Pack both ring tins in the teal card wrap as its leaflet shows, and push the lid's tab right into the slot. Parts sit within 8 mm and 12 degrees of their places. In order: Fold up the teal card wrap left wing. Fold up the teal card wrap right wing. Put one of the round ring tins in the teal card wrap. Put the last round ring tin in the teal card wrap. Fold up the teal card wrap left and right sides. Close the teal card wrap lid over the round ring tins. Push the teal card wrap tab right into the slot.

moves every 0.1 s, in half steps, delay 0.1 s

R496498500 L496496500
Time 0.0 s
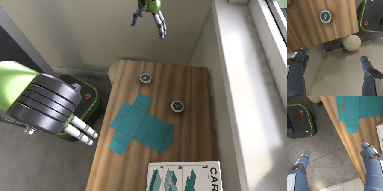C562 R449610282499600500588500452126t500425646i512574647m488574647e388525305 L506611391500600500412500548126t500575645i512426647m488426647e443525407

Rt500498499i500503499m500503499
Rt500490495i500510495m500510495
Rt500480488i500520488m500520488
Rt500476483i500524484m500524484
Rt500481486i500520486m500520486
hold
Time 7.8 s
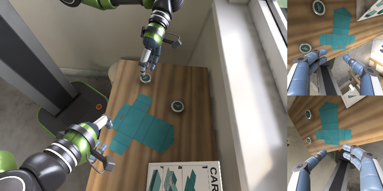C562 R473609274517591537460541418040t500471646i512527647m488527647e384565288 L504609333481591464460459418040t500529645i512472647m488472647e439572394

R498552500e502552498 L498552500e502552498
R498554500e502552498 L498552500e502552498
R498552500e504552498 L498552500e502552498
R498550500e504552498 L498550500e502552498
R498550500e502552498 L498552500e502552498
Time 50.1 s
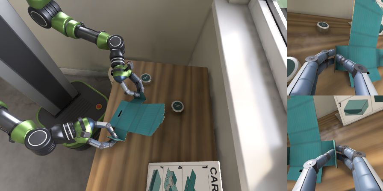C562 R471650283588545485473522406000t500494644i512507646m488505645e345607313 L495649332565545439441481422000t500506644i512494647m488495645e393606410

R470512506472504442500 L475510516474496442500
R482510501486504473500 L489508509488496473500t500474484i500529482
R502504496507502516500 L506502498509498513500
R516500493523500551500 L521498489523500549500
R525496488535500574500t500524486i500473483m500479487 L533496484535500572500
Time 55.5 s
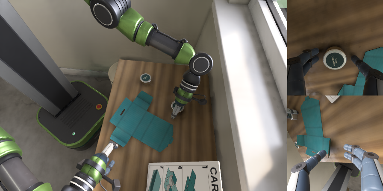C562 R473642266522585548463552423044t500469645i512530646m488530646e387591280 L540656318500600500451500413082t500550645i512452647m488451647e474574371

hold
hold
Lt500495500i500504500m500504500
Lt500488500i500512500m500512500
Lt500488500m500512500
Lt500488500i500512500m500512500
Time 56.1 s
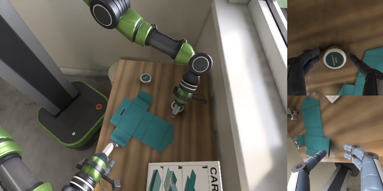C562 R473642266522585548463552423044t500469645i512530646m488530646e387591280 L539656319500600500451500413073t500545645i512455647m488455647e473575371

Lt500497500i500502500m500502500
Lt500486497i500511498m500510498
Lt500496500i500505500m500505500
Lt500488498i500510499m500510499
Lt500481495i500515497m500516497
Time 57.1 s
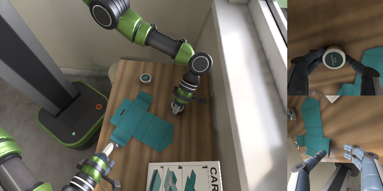C562 R473643266522585548463552423044t500469645i512530646m488530646e387591280 L539654318500600500451500413046t500530644i512468647m488467646e472576372

L418404468t500490498i500509498m500510498
L391428461t500490498
L375452458t500491498i500508498m500509498
L367476457m500508499
L365490455i500508499
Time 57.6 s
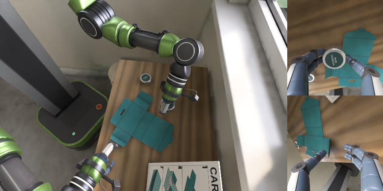C562 R473642266522585548463552423044t500469645i512530646m488530646e387591280 L522636311501600500451500413047t500531645i512468646m488467646e457589373

L367502455m500509499
L371512455
L379530456
L391546459
L420556473
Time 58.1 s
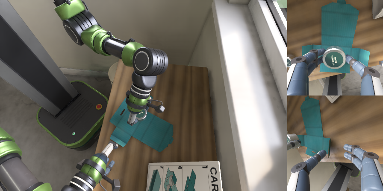C562 R473642266522585548463552423044t500469645i512530646m488530646e387591280 L495637302500600501451501413047t500531645i512468647m488467647e441597375

L449556487
L476542498
Lt500491499m500508499
Li500507499
hold
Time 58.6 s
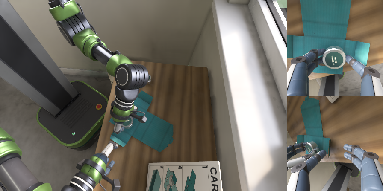C562 R473642266522585548463552423044t500469645i512530646m488530646e387591280 L484647298500600501451501413047t500531645i512468647m488467647e434600377

Lt500492499
Li500506499m500507499
Lt500493499m500506499
Lt500494499i500505499
L500500502
Lm500505499
hold
L500498500
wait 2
L502510502
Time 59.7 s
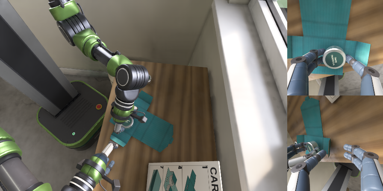C562 R473642266522585548463552423044t500469645i512530646m488530646e387591280 L484648298500600500451500413048t500532645i512468647m488467647e434600377

L504524502
L506534502
L504534502
L504528502
L502520502
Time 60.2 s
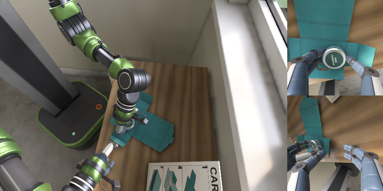C562 R473642266522585548463552423044t500469645i512530646m488530646e387591280 L485652298500600500451500413048t500532645i512468647m488467647e435600377

L502510502
hold
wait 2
Lt500497500i500503500m500503500
Lt500499500i500500501m500500501
Lt500501500i500498500m500498500
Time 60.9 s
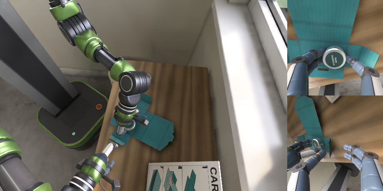C562 R473642266522585548463552423044t500469645i512530646m488530646e387591280 L486655298500600500451500413049t500533646i512467647m488466647e435600376

Lt500503500i500497500m500497500
Lt500504499i500496499m500496499
Lt500509500i500493500m500493500
Lt500509500i500492500m500493500
Lm500495500
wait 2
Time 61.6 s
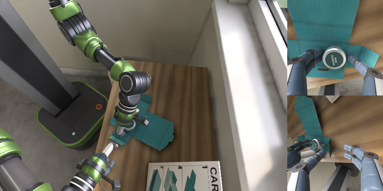C562 R473642266522585548463552423044t500469645i512530646m488530646e387591280 L486655298500600500451500413068t500543646i512458647m488458647e435600377

L500494502
L500488502
L498476502
L496462500
L496454500
L498450502
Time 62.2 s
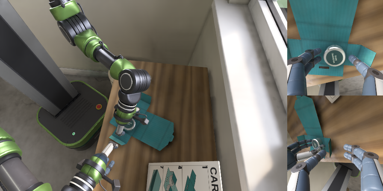C562 R473642266522585548463552423044t500469645i512530646m488530646e387591280 L486652298500600500451500413070t500544646i512457647m488457647e435600377

L505450522500494500500
L516452559500484500500
L526456594500474502500
L534464618500470502500
L537472628500468500500
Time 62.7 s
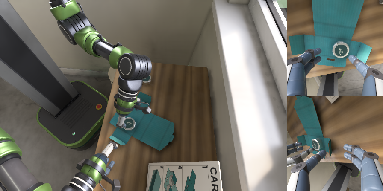C562 R473643266522585548463553423044t500469645i512530646m488530646e387591280 L488642305500600500457500410070t500544646i512457647m488457647e433601381

L537482632500468500500
L537488632502466500500
L537494628502468500500
L539500628502468500500
L541504630502468500500
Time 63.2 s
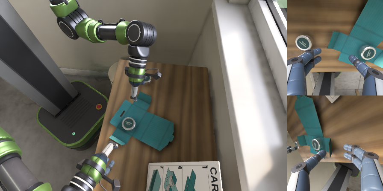C562 R473642266522585548463552423044t500469645i512530646m488530646e387591280 L496638333499600499480499402070t500544646i512457647m488457647e428605393

L538510618502470500500
L528518594502476500500
L516520561502482500500
L508514532
L503506512
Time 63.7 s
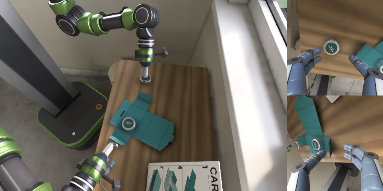C562 R473642266522585548463552423044t500469645i512530646m488530646e387591280 L503641355499600500500500400070t500544646i512457647m488457647e424606399

hold
hold
hold
L498520500t500506500i500494500m500494500
L500542502
L500558502
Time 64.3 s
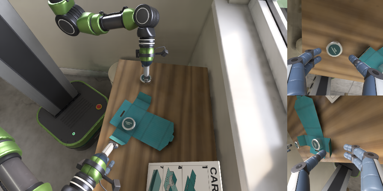C562 R473642266522585548463552423044t500469645i512530646m488530646e387591280 L504642356499600500502500400072t500545646i512456647m488456647e423606399

L502560502500500498500
L500552502t500501500
L498542500
L498524500
hold
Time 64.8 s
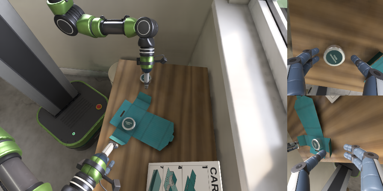C562 R473642266522585548463552423044t500469645i512530646m488530646e387591280 L504654356499600500502500400081t500550646i512452647m488452647e422606399

hold
hold
Lt500496500i500503500m500504500
L498500502t500488500i500511500m500512500
Li500511500
Lt500488500i500512500m500512500
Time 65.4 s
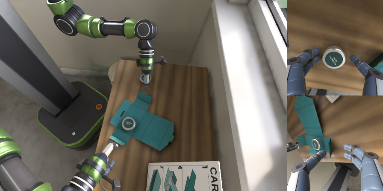C562 R473642266522585548463552423044t500469645i512530646m488530646e387591280 L504655356500600500502500400074t500546646i512455647m488455647e421606399

Lt500497500i500502500m500502500
Lt500486497i500510498m500511498
Lt500498500i500502500m500501500
Lt500487497i500511498m500511498
Lt500480495i500516497m500517497
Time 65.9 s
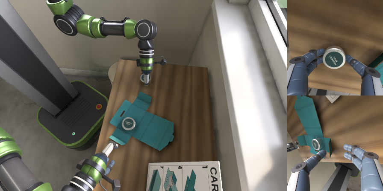C562 R473642266522585548463552423044t500469645i512530646m488530646e387591280 L504655357500600500502500400049t500532645i512467646m488466646e421607399

Lm500517496
L498492498t500482495m500517496
L493456488500496500500t500485496i500513497m500514497
L488416471500490500500t500487497i500511498m500512498
L484394443500486500500t500489498i500510498m500511498
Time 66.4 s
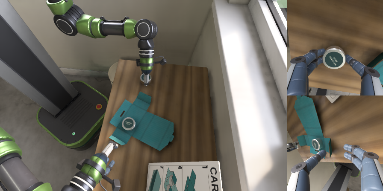C562 R473642266522585548463552423044t500469645i512530646m488530646e387591280 L504654356500600500502500400046t500531645i512468646m488467646e421607399

L480400417500484500500t500490498i500509498
L475424395500484500500i500508499
L470448382500484500500t500490498m500510498
L467476372498484500500t500491498
L467500366498484500500
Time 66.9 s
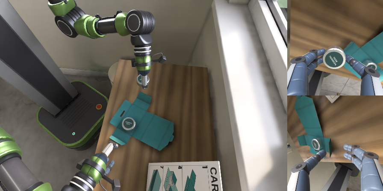C562 R473642266522585548463552423044t500469645i512530646m488530646e387591280 L500636339500600501513501401047t500531645i512468646m488467646e425606395

L467532374498484500500
L470558388498484500500
L475572424498486500500
L481570457498488498500
L489548483
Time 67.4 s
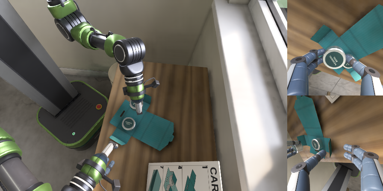C562 R473643266522585548463552423044t500469645i512530646m488530646e387591280 L494642314499600501524501403047t500532645i512468646m488467646e427604388

hold
hold
hold
hold
hold
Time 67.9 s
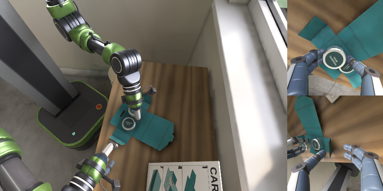C562 R473642266522585548463552423044t500469645i512530646m488530646e387591280 L493649311500600500528500404047t500532645i512468646m488467646e426605388

L502516504
L504530504
L504538504
L502530502
L500518502
hold
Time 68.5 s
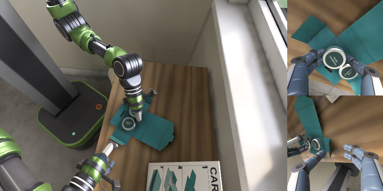C562 R473642266522585548463552423044t500469645i512530646m488530646e387591280 L493654312500600500527500404047t500532645i512468646m488467646e426605388

hold
hold
Rt500496500i500505500m500505500 Lt500493499i500506499m500507499
Rt500487500i500513500m500513500 Lt500498500i500502500m500502500
L500500502t500501500i500499500m500499500
Rm500509500 Lt500502500i500498500m500498500
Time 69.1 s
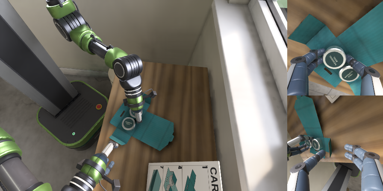C562 R473642266522585548463552423053t500465645i512534647m488534646e387591280 L493655312500600500527500404048t500532645i512468646m488467646e425605388

Lt500503500i500497500m500497500
Lt500504500i500496500m500496500
Lt500509500i500492500m500492500
Lm500494500
hold
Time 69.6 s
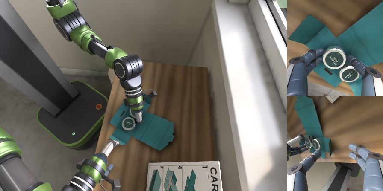C562 R473642266522585548463552423069t500456645i512542646m488543646e387591280 L494655312500600500527500404058t500538645i512463647m488462647e426605388

hold
L498496502
L498490502
L498482502
L498470500
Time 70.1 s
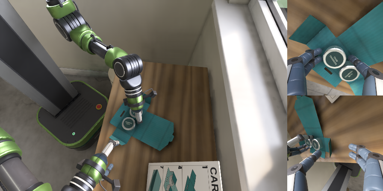C562 R473642266522585548463552423070t500456645i512542646m488543646e387591280 L494654312500600500527500404068t500543645i512458647m488459647e425605388

L496458500
L496450500
L500448500498502500500
L530444496480512493500
R500496504498500498500 L563444490461522487500
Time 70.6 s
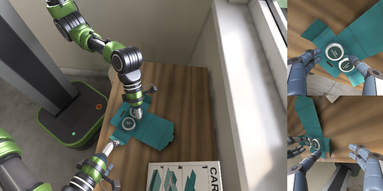C562 R473642266522585548463552423070t500456645i512542646m488543646e387591280 L493646312500600499527499404068t500543645i512458647m488459647e426605388

R508482524481506493500 L589456482447528482500
R515466547465514484500 L601470477444528480500
R523462573450520477500 L607484477443528480500
R526470588442522474500 L613496478441528480500
R526486594440524474500 L611510480439530480500
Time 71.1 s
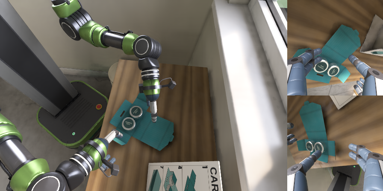C562 R477638274532591527461539417070t500456645i512542646m488543646e381598289 L513639306508592462505462408068t500543645i512458647m488458647e432604389

R526500592442524474500 L607528481441528480500
R528510590444522474500 L589540484444526480500
R530516594442522472500 L563546488453520481500
R533524596440522472500 L536540494465514486500
R529532598438524470500 L514526499
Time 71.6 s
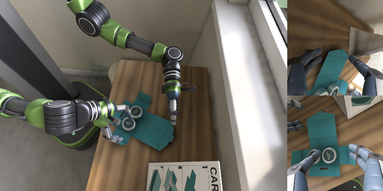C562 R484639292549585482451510413070t500456645i512542646m488543646e365605307 L532645302508569428482430431068t500543645i512458647m488458647e451596386

R524538587442522472500
R516540565450518475500
R511536539465512482500
R505524520481506489500
hold
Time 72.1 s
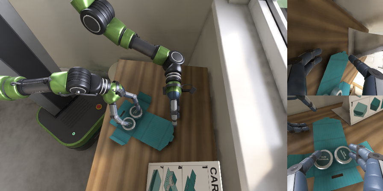C562 R488647306556563447439488422070t500456645i512542646m488543646e360606314 L533648302508565424479427435068t500543645i512458647m488458647e457593385

R498502502498500498500
hold
hold
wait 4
L496496498
hold
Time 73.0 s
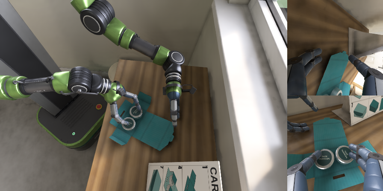C562 R488647306557561445439488422070t500456645i512542646m488543646e360606314 L533648302508565424479427435068t500543645i512458647m488458647e457593385

hold
L498498500
hold
R498500498 L498498498
R500508498 L495502486
R500516496 L492506470498500500500
L487508463
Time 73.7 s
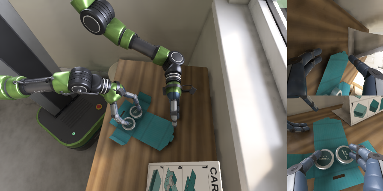C562 R489648306557561445439488422070t500456645i512542646m488543646e360606314 L533648301508565424479427435068t500543645i512458647m488458647e457593384

R496510498 L483502463
R496510498 L482484471
L481460481
L476436494
L468420502
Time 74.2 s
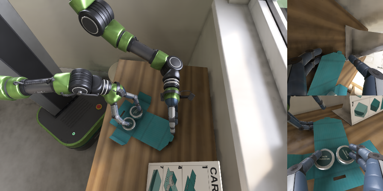C562 R489649306558561446439489422069t500457645i512542646m488543646e360606314 L530646294508564424479426436068t500543645i512458647m488458647e456593382

Rt500498501 L461412513500508502500
L455412519501516508500
L443420524501524512500
L432430525503530516500
L419444522503536518500
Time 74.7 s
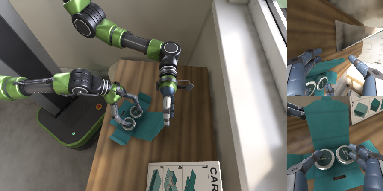C562 R489648306558561446439489422069t500457646i512542646m488543646e360606314 L522629297501565424477426437069t500543645i512458647m488457647e447598386

Rt500498500 L413454518505540520500
L409466514505536520500
Rt500498500 L413478512505528516500
L451490509503514508500m500502500
L503498508500500500500
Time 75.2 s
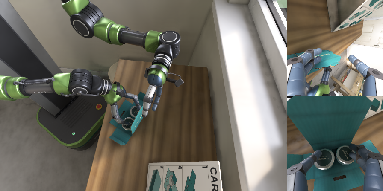C562 R489649306558561446439489422069t500456645i512542646m488543646e360606314 L504620301475566429471425440069t500543645i512458647m488457647e444599387

Rt500498501 L556510504498490496500
R496508498 L590526504497486492500
R498500498 L599540511497484492500
R498488496500498504500t500498500 L592548524499486492500
R493468484517494511500 L571550537507492491500m500499500
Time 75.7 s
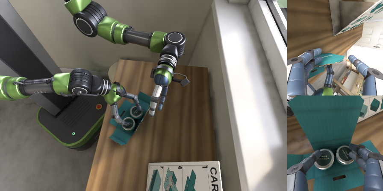C562 R489648306558561446439489422070t500456646i512542646m488543646e360606314 L513624302479566428472425440068t500543645i512458647m488459647e450597386

R486446473537488518500 L545546547519500491500
R479438455554482522500t500501499 L504540558526508492500
R474444444562478524500 L464532567526512494500
R473458432564478524500t500502500 L435530575524514498500
R471474424564478526500 L425528575522516501500
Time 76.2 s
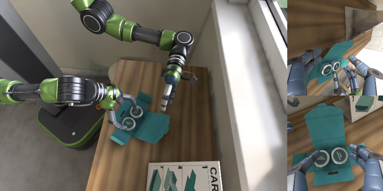C562 R486640300553579469446503416071t500455645i512542646m488543646e361606311 L521633312482574435468433432068t500543645i512458647m488458647e455595388

R467488420564478526500 L427534573522516501500
R465502420566478526500 L434542567522516501500
R467516422566480526500 L449546550520514501500
R469528428564480526500 L464544531516512501500
R478534445554482522500 L481532515510508501500
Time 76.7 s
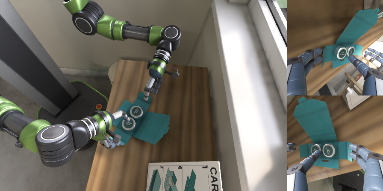C562 R480639285539591517456534417070t500456646i512542646m488543646e373602300 L507642327476583450461445427068t500543645i512458647m488458647e444600393

R486536467543486517500
R493526486527492512500 L496504502
hold
R496502500
hold
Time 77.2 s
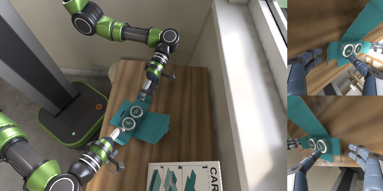C562 R477645278525585546458553426070t500456646i512542646m488543646e383596288 L505646329474585454458448426068t500543645i512458647m488458647e443600393

hold
hold
R502516506t500507500i500492500m500492500 L495514492t500492500i500508500m500508500
R505530514t500512500i500488500m500488500 L493530486500502500500t500497500i500502500m500502500
R507540522t500511500m500488500 L489540481t500486498i500511499m500511499
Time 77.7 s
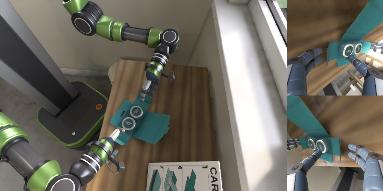C562 R477646279525585546458553426063t500459646i512539647m488539647e384596288 L505647329474585454458448426062t500540645i512461647m488461647e444600393

R510538523t500508498i500494499m500494499 L487538479t500495500i500505500m500505500
R512530525t500503500i500498500m500498500 L486528477t500495501i500505500m500505500
R512520525t500509498i500493499m500494499 L484518477t500497500i500503500m500503500
R510508523t500517496i500487498m500487498 L485508479t500483496i500513498m500513498
R509500519t500499501i500500501m500500501 L485502481t500473491i500520495m500520495
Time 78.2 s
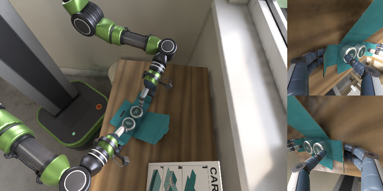C562 R480653284525585546458552426039t500473644i512528646m488528646e386595289 L502653324474585455458448426045t500531645i512469646m488469646e444600391

R507490514t500493502i500504501m500504501 L489492485t500503501i500499501m500499501
R505482512i500505501m500505501 L491482489
R501476512 L491476489i500493502m500493502
R501470512 L493472490
R505468514i500497500m500497500 L491468489
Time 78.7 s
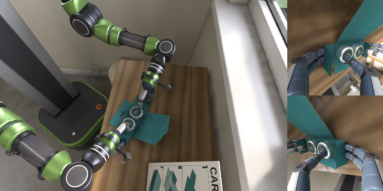C562 R481651286525585546458552426047t500470646i512533647m488533647e386596290 L501651322474586455458448426045t500530645i512468647m488468647e443601391

R509470517m500496500 L489468485
R512472523i500495500 L487472479i500503500
R514476529m500494500 L482476475m500504500
R514484531i500494500 L482482471i500505499
R514492531i500495499m500494499 L482490473i500505499m500505499
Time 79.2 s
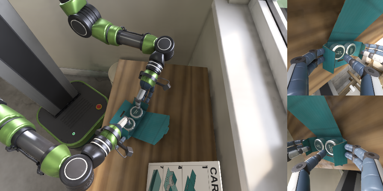C562 R483644289525586545458552425045t500469646i512531647m488531647e385596292 L499645318474586455458448426047t500531645i512467647m488467647e441601390

R510498523 L487496481i500504499
Lm500502500
Rm500501501
Ri500502501m500502501
Ri500503501m500503501 Li500499500m500499500
